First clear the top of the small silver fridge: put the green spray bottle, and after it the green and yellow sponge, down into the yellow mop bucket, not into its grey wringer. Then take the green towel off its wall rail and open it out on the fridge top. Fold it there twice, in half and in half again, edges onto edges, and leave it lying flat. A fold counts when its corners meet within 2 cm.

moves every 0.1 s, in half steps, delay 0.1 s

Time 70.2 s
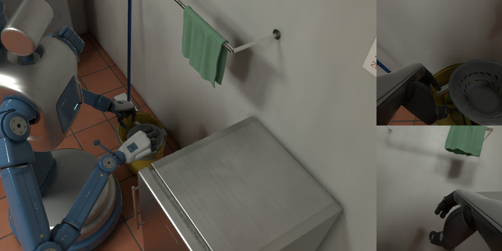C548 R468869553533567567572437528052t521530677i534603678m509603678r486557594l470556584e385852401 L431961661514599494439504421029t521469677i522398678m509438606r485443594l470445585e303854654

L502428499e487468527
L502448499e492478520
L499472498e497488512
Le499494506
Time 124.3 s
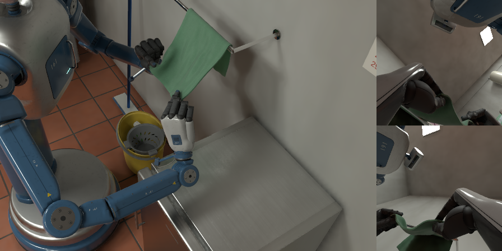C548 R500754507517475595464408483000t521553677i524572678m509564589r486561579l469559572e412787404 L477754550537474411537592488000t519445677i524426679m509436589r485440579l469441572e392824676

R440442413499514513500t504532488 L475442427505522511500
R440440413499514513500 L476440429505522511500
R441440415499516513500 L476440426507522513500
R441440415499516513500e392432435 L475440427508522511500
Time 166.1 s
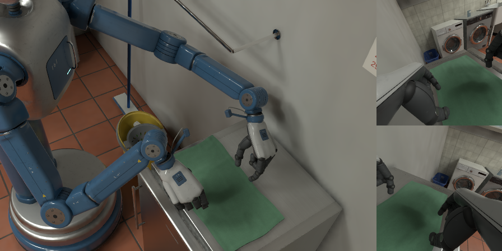C548 R520814442526595517554500416036t521527676i522606678m509562605r486557594l470555585e398823436 L567813473475595483444500583036t521473677i522394678m509439605r486443594l470444584e490761589

R497518502 L497518502
R497538502 L495540504497502500500
R497550502e477512502 L495552504
R498542504 L497544502
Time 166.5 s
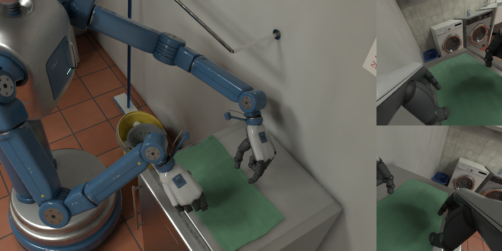C548 R520819442526595517554500416036t521527676i522606678m509562605r486557594l470555585e396825437 L566819473474595483445500584036t521473677i522394678m509439605r486443594l470444584e490763588

R498524504 L497524502
R497508502
Li499500500
L498498504
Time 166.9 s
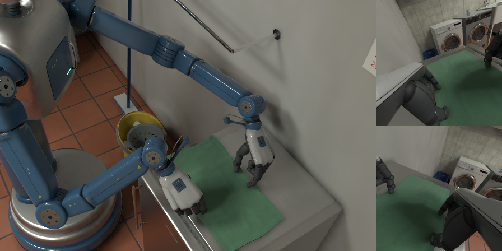C548 R520824443526595517554500416036t521527676i522606678m509562605r486557594l470555585e393826437 L566823473474595482445501584036t521473677i522394678m509439605r486443594l470444584e489766588

hold
hold
R500500503 L497502502
R500504503 L498504504
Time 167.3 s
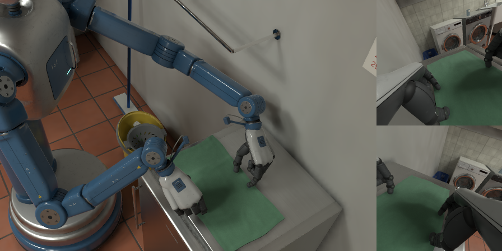C548 R519824442526595517554500416036t521527676i522606678m509562605r486557594l470555585e393826437 L567823473474595483445501584036t522473677i521394678m509439605r486443594l470444584e489766587

R500508503 L498506504
R498508501 Lt499500500
R498508501 L497508502
Rt500502500 Lt499498500i500502500
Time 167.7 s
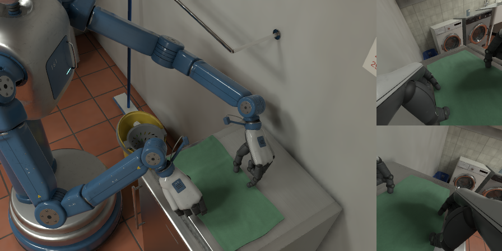C548 R520825443526595517554500416036t521527676i522606678m509562605r486557594l470555585e392827437 L566824473475595482445501584036t522473677i521394678m509439605r486443594l470444584e488766587

R500508503t500501500i499501500 Lt500496500i501504500
Rt501510499i501491499m500500499r500500498l500500498 L498508504t500487498i501512498m500500497r500499497l501500498
Rt501520497i501481497m500500495r500500496l501500496 Lt501478496i502520496m500501495r500500496l501499496
Rt502528494i503474494r500500496l501501496 Lt501475495i502523495r500500496
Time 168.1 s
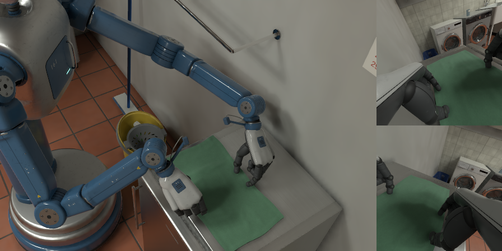C548 R520825443526595517554500416030t522531676i522602677m509562604r486557593l469555584e392827437 L566824473475595482445501584024t523466676i522402677m509439603r486443592l470444583e488766587

Rt501524495i502478495m500500495r500500496l501501496 Lt500482496i502517496m500500495r500500496l501499496
R497502502498500501500t500512497i501490498m500500496r500500496l501501496 Lt499494499i500506499m500500495r500500496l501499497
R497500502t499500502i499501502m500500496r500501496 L496502505t499503502i499497502m500500496r500499496l500499497
R497504502t498496502i499503502m500500496r500501496l500501497 L498504504t499506503i499494503m500500496r500499496l500499497
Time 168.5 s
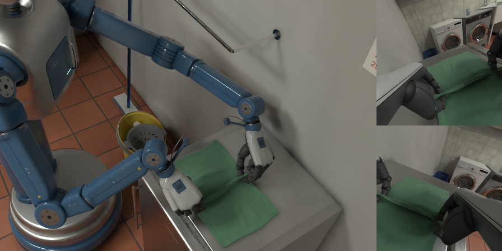C548 R520826443526595516554500416000t524554672i524582673m509562597r486557587l470557578e392827437 L567825473474595483445501584000t524446672i524419673m509439596r486443587l470443578e488767587

Rt498495503i498504503m500500496r500501496l500501497 Lt499507503i499494503m500500496r500499496l500499497
R498506501t498494502i498505502m500500496r500501496l500501497 L497508502t498507503m500499497r500499496l500499497
Rt498494502m500501497l500501498 Li499495502m500498499r499498498l500500499
R498510501i499504502m500501499r499502499 Lm500498501r499499500l501500501
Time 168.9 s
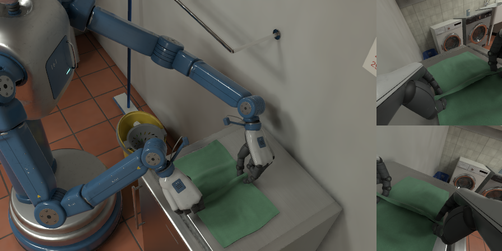C548 R520825443526595516554499416000t523552674i523583675m509562592r486558582l470558574e392827437 L566824473475595482445501584001t523450674i523416676m510439592r486442582l469441574e488767587

Rt498493502i499506502m500500503r499500502l501499502 L498510504t498507502i498494502m500500503r500500502l501501502
R498508501t499488502i499510502m500500503r500500505l501497504 Lt498511502i498491502r500501503l500500504
Rt498486502i498513502m499501508r500498511l500499506 L498508504t498514502i498489502m499501510r500502508l501502507
R500508503t498487502i498512502m500500506l500499505 Lt498513502i499489502r500500506l500501505
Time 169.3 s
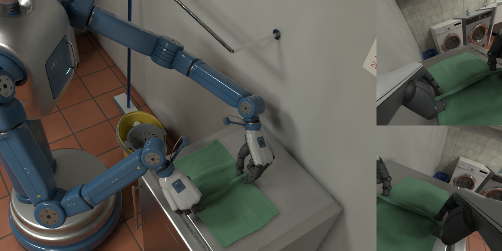C548 R520825442526595516554499416008t523546675i523587676m509563594r486558586l470556577e392827437 L566824473475595482445501584007t523454675i522412677m510438595r486442585l469442577e488767586

Rt498489502i499511502m500500504r500499506 Lt498511501i499490501r500500505
Rt498490502i499510502m500500503r500500502l500500502 Lt498509501i499491501m500500503r500500503l500500502
Rt498491501i499509501m499500503l500500502 L496510505t498509501i499492501m500499503r500500503l501501503
R498508501t498498501i499503501m500499505l501499503 Lt498502501i499498501r500501503
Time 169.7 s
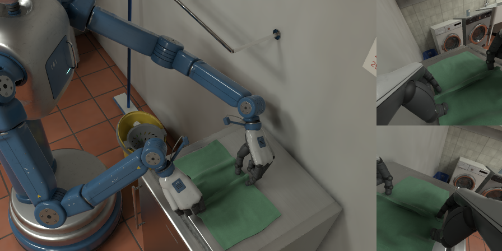C548 R520825442526595516554499416021t523537676i522596678m509563601r486557593l469556582e392827437 L567824473475595482445501584020t522463676i522404678m509439604r486442592l469443583e488766586

Rt499504500i500498500 L496508505t499497500i500502500r500500501
Rt500513498i501489498m500500499r500500497l501500499 Lt500486497i501512497m500500497r500500497l500500498
R500508503t500521495i502481495m500500495r500500496l501501496 L498510504t501477494i502521494m500501495r500500496l501500496
R498506504t501524493i503477493r500500496 Lt501476493i503522493r500500496
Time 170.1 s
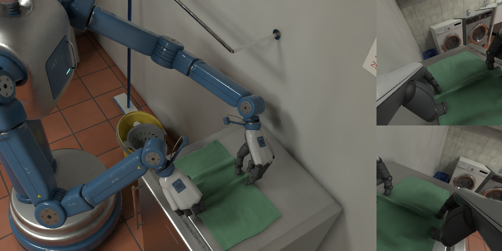C548 R520825442526595516554500416012t523543676i523591677m509562603r486557592l470556583e392827437 L566824473475595482445501584011t523456675i523410676m509438603r486443592l470444583e488767587

Rt500519494i502483494m500500495r500500496l501501496 Lt500483495i502516495m500500495r500500496l501499496
R497502502t500511497i501490497m500500496r500500496l501501497 Lt500489497m500500495r500500496l501499496
Rt500508498i501492498m500500496r500501496l501501497 L496502505t500490497r500499496
R498504501t499505499i500495499m500500496r500501496l500501497 L498504504t500492498i501508498m500500496r500499496l500499497
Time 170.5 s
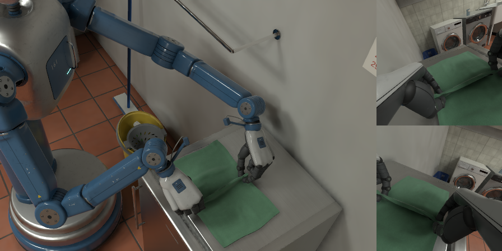C548 R520826443526595516554500416000t523555673i523581674m509562597r486557587l470557578e392827438 L566825473475595482445501584000t523444672i523420674m509439597r486443587l470443578e488767587

R498506501t499501500i500498500m500500496r500501496l500501497 L498506504t499497500i500504500m500500496r500499496l500499497
Rt499499501i500501501m500500496r500501496l500501497 L498508504t499501501i500501501m500500496r500499496l500499497
R498508501t499497502i500502502m500501496r499501497l500501497 Lt499502502i500499502m500499496r499499497l500499497
Rt498497502i499503502m500502498r499502498l500501499 Lt499503502i500498502r499498498
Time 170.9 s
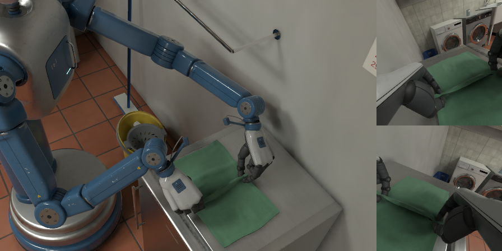C548 R520825443526595516554500416000t523555674i523581675m509562592r486558582l470558574e392827438 L566824473475595482445501584000t523445673i523420675m509438592r486442582l470442574e488767587

Rm500501500 Li499497501m500498498l500499499
Rt498499501i499501501m500500503r500501502l501499502 L498510504t498501501i499499501m500499501r500499500l500500501
Rt499503499i500496499r500500501 Lt499497499i500503499r500499500
R498508501t499506498i501493498m500500501r500501500 Lt499494498i501506498
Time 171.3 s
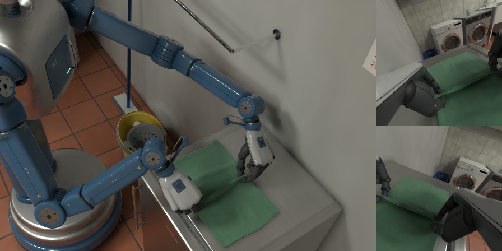C548 R520825442526595516554499416000t523554675i523581677m510563592r486560582l470558574e392827438 L566824473475595482445501584000t523445675i523419676m509437590r486440581l469441573e488767587

Rt500515495i502485495 L498508504t500485495i502515495
Rt501521492i504480492m500500499l500501499 Lt501480493i503519493m500500499l501500500
Rm500501498r500501498l500501498 Li503519493r500499499l501500499
Rt501521492i503480492 Lt501480493
Rm500501498r500501498 Li503519492m500499499
Li504520492
Lt501480492r499500499l500499499
hold
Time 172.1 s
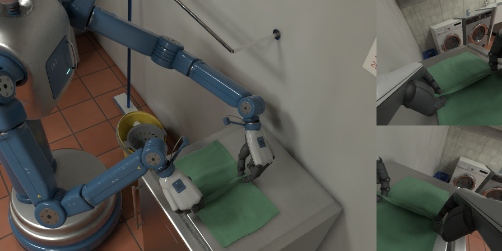C548 R520825442526595516554500416000t523556674i523579676m510564590r486561580l469559573e392827438 L566824473475595482445501584000t523444674i523421676m510436590r486439580l469441573e488767587

hold
R497486502r499500499 L495490504
R498466504 L497470502r500499500
R500448503t501521492i504479492 L498452504
R500438503499498498500 L498440504497500500500
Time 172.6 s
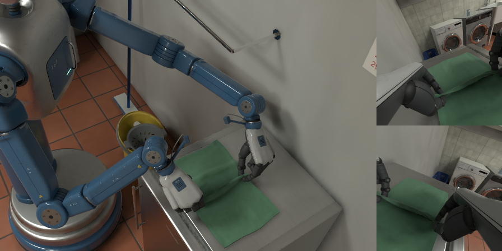C548 R520822443526595516554500416000t523556674i523579676m510564589r485561580l469559573e394826437 L567821473475595483445501583000t524444674i525421676m510436589r485439579l469440572e489766588

R498434501496498495500 L500436503493500500500
R499432498493498490500t501521492 L502432499487502499500
R503426493485498483500i503479491e511482477 L505426496479504498500
R505418489481498477500t501521492e502482472 L505418494470504497500
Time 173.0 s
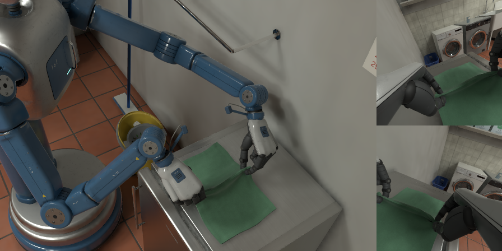C548 R520809442530594513555494416000t523557675i524579677m510564589r485561580l469559573e398823436 L567808472475594477446506584000t524444674i525420676m510436589r486439579l469440572e490763591

R505412489477496472500e496486471 L507414493465504496500
R504414492479496471500t501521492e492490476 L509412491462504495500
R505414489479496471500e491490474 L510416490460504496500
R506414488478496469500e490488475 L510416490460504496500
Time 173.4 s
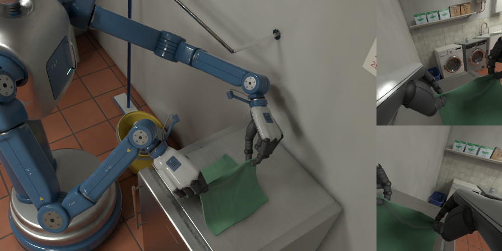C548 R522791439547588500553471420000t523557675i524579677m510564589r485561580l469559573e398820430 L569791469478587456449528581000t524443674i524420676m510436589r486439579l469440572e490765595

R505418486478496469500i503478491e487490475 L509418489462504495500
R505422489479496471500e486492478 L507420490463504497500
R503436490485496476500e490494483 L506436491469504498500
R503452493489498481500e492496489 L504454495477502499500
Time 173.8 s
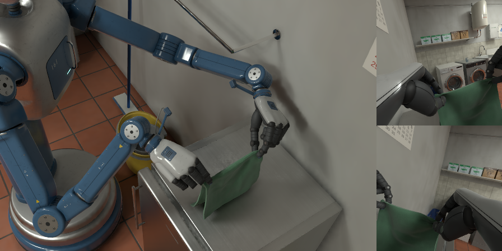C548 R525774435563576489548450428000t523558674i523580677m510564589r485561580l469559573e396818425 L571774466478574437453549573000t524443674i524420676m510436589r486439579l469440572e489768595

R502474499 L500474497
R501490502496500495500
R500498503
hold
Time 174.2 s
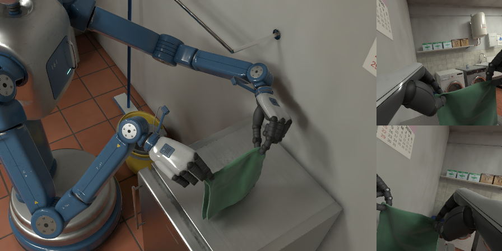C548 R526769434568572487545444430000t523558674i523580677m510564589r485561580l469559573e395817423 L572769464478570432453554570000t524443674i524420677m510436589r486439579l469440572e489769593

hold
hold
hold
hold
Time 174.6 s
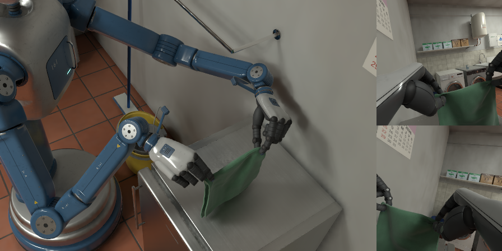C548 R525769434568572487545444430000t523558674i523580677m510564589r485561580l469559573e395817423 L572769464478570432453554570000t524443674i524420676m510436589r486439579l469440572e488769593

hold
hold
hold
hold
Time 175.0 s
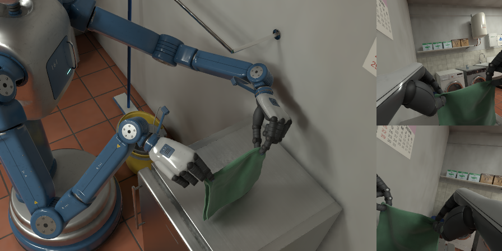C548 R525769434568572487545444430000t523558674i523580677m510564589r485561580l469559573e394817423 L572769464478570432453554570000t524443674i524420676m510436589r486439579l469440572e488769593

hold
hold
hold
hold
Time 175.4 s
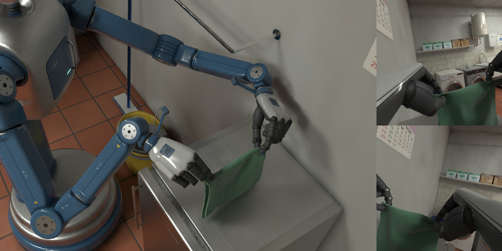C548 R525769434568572487545444430000t523558674i523580677m510564589r485561580l469559573e394817423 L572769464478570432453554570000t524443674i524420676m510436589r486439579l469440572e488769593

hold
hold
hold
hold
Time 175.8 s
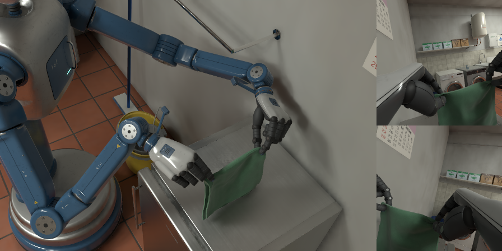C548 R525769434568572487545444430000t523558674i523580677m510564589r485561580l469559573e394817423 L572769464478570432453554570000t524443674i524420676m510436589r486439579l469440572e488769593

hold
hold
hold
hold
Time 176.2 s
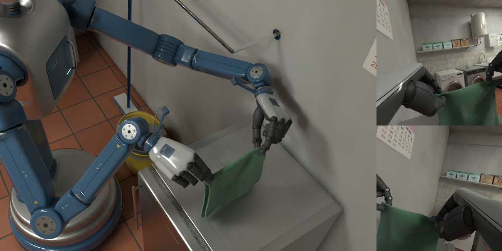C548 R525769434568572487545444430000t523558674i523580677m510564589r485561580l469559573e394817423 L572769464478570432453554570000t524443674i524420676m510436589r486439579l469440572e488769593

hold
hold
hold
hold
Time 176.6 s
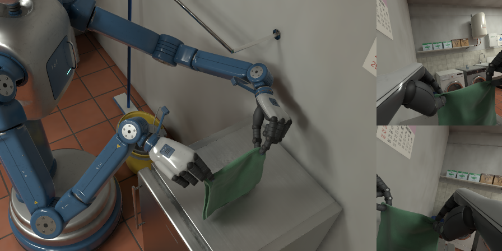C548 R525769434568572487545444430000t523558674i523580677m510564589r485561580l469559573e394817423 L572769464478570432453554570000t524443674i524420676m510436589r486439579l469440572e488769593

hold
hold
hold
hold
hold
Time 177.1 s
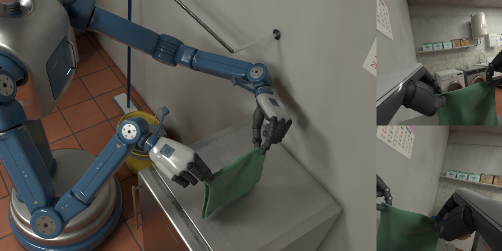C548 R525769434568572487545444430000t523558674i523580677m510564589r485561580l469559573e394817423 L572769464478570432453554570000t524443674i524420676m510436589r486439579l469440572e488769593

hold
hold
R488502518 L487502519
R477508534 L476508535
R472518543 L473520544
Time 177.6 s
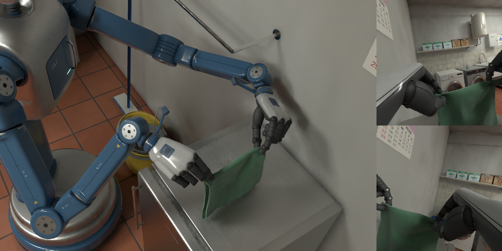C548 R525770435568572487545444430000t523558674i523580677m510564589r485561580l469559573e394817423 L571770465478570432453554570000t524443674i524420676m510436589r486439579l469440572e488770594

R473526542 L473526542e488534538
R475536538 L474534539497502500500e487534537
R475542538498500501500 L474540539498500497500
R473544544497502502500 L470546544498498494500
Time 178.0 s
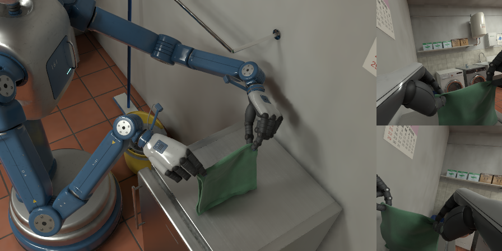C548 R520775443568572486545444430000t523558674i523580677m510564589r485561580l469559573e390822427 L566775473479570431453554570000t524443674i524420676m510436589r486439579l469440572e486778605

R470548551494504502500e474524526 L465548547497496492500
R468550555492504503500e474524529 L463550554496496491500
R465552555492504503500e473524532 L463552554495496489500
R465554555492506503500e476526535 L463554554496496488500
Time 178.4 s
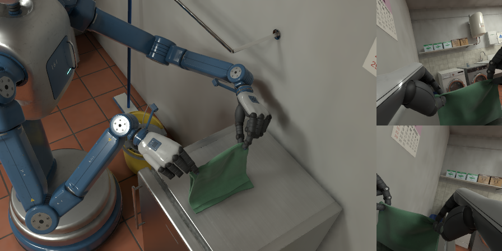C548 R514785452567572482544442432000t523558674i523580677m510564589r485561580l469559573e383827432 L560785482486570430454558567000t524443674i524420677m510436589r486439579l469440572e479789618

R467556553492506503500e476524535 L461556553496494488500
R470554554492504503500e477522536 L460554551496494488500
R467554553494504505500e477522536 L460554551496496488500
R467554553494506505500e479520535 L463554551495496489500
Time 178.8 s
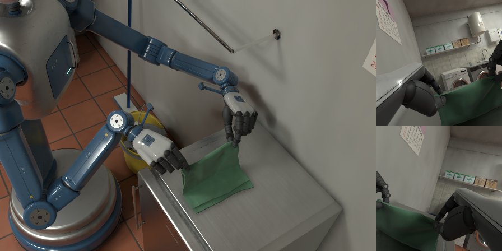C548 R507796462566572476542439433000t523558674i523580677m510564589r485561580l469559573e377832439 L553797493496569428457564563000t524443674i524420677m510436589r486439579l469440572e469801631

R467554553492506503500 L463556551496496491500
R467554553491506504500 L463556551497494490500t500481493
R466554552491504504500 L462554550496494488500
R467552551494504505500 L464552549496496488500
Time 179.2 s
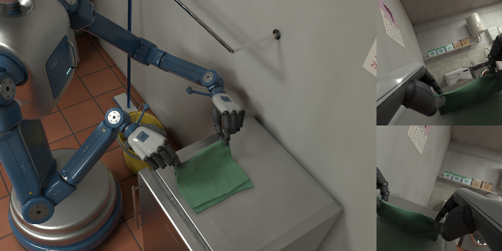C548 R500808473563571469541436435000t523558674i523580677m510564589r485561580l469559573e371837447 L547808503505567426460569560000t524442674i524420677m510436589r486439579l469440572e456811641

R470546547495504504500e482512530 L466548545496498491500i502522491
R475538540e488510524 L471536538498498494500
R479528532498502501500e488508518 L476530532
R481522528e490506517 L480520527t501481493
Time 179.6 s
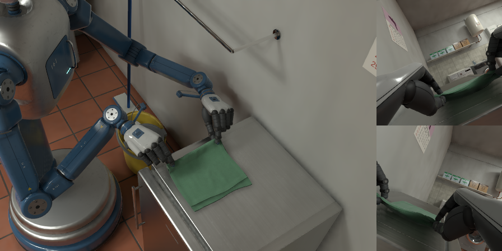C548 R494817483561571465540434437000t523558674i523580677m510564589r485561580l469559573e367839453 L540818513512565425463573557000t523442674i523419677m510436589r486439579l469440572e443818648

R483518524e491504514 L482518523
R487510517e494504509 L488510514
Li504523491
hold
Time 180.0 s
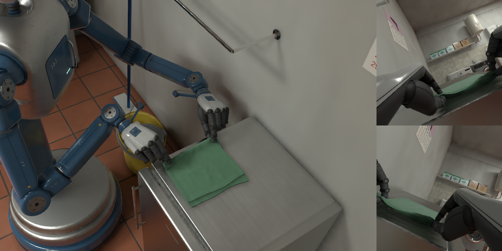C548 R491821488561571464540434437000t523558674i523580677m510564589r485561580l469559573e364840456 L537822518512564425463574557000t523442674i523419677m510436589r486439579l469440572e439820652

Lt501481492
Lt501480492
hold
R498498497
L498498497
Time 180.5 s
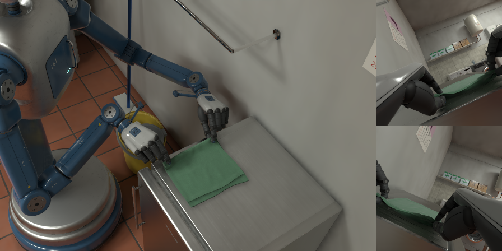C548 R491821488560571464541434437000t523558674i523580677m510564589r485561580l469559573e364840456 L537822518512565425463573557000t523442674i523419677m510436589r486439579l469440572e439820652

hold
hold
hold
hold
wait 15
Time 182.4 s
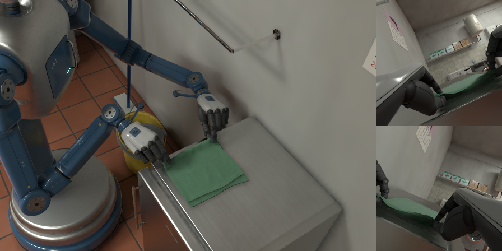C548 R491821487560571464541434437000t522558674i523580677m510564589r485561580l469559573e364840456 L537822517512565425463573557000t523442674i523419677m510436589r486439579l469440572e439820651

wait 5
Rt502520492
Lt501481493
Rt501510496i503486495m499500503r500499502l501499502 L497496500t500490496i502514495m500500503r500501502l501502503
R497496500t500494500i500502499m499498509r500497509l501498504 L497494500t499506500i500499499m499502509r500503508l502505506
R497494500t499484502i499511501r500499509l501497510 L497492500t498516502i499490501m499504512r500505510l501502508
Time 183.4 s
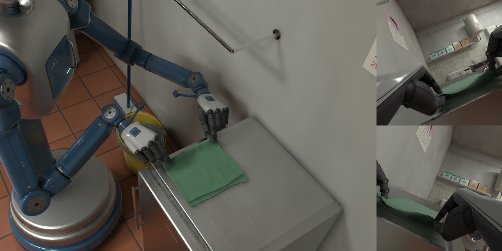C548 R491821487560571464541434437000t522558674i523580677m510564590r485560580l469559573e364840456 L537822517512565425463573557000t523442674i523419677m510436590r486439580l469441573e439820651

R497494500t499483502i498513501m500499511r500499506l501498506 Lt498517502i498488501m499501511r500502510l500501505
R499494498r500500503l500499503 L497494500t499513502m500500507l500500503
Rt500496501i499503501m500499505r500500503l500500503 Lt500504501r500500503l500500502
R497496500m500500502r500500503 L497496500t500503501i500499500m500500502r500500502l501500502
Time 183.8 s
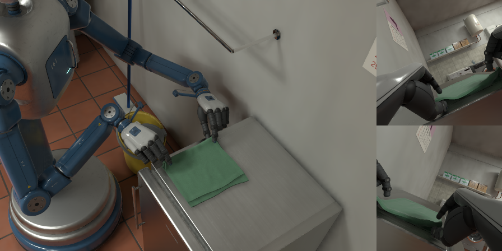C548 R491821487560571464541434437015t521541676i522592678m509562603r486558589l470556581e364840456 L537821517512565425463573557013t521457676i522408678m509438604r486443592l469444580e439820652

R497496500i500499500r500500503 Ll501500502
Rr500499502l501500501 L499496498l501500502
Ll500500502
Rr500499501 Lt500502500l500501502
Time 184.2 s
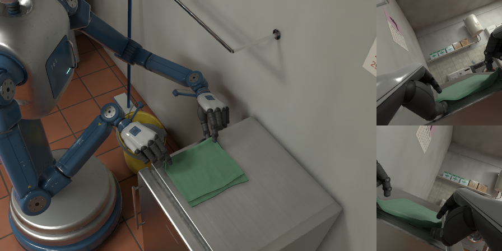C548 R491820487560571464541434437015t522540677i522592678m509562605r486558593l469556584e365840456 L537820517512565425463573557014t521459677i522407678m509438606r486443594l470444583e439819652

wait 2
Ll501500500
Rt500503500i500498500 Lt500499500i500501500
R497500500t500506500i500495500 L497500500t500496500i500504500
Ri500495500
R497502500t499505500i500494500 L497500500t500496500i500504500
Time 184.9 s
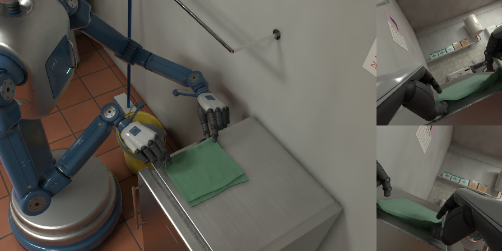C548 R491820487560571464541434437012t522543677i522590678m509562605r486557594l470556584e365840456 L537820517512565425463573557013t521458676i522408678m509438606r486443594l470445585e439819652

Rt499505500i500494500 L497500500t500496500i500504500
R499502498t500505500i501494500 Li500504500
Rt500505500i501494500 L499500498t500496500i500505500
R497502500t500505500i501494500 L499500498t500496500i501505500
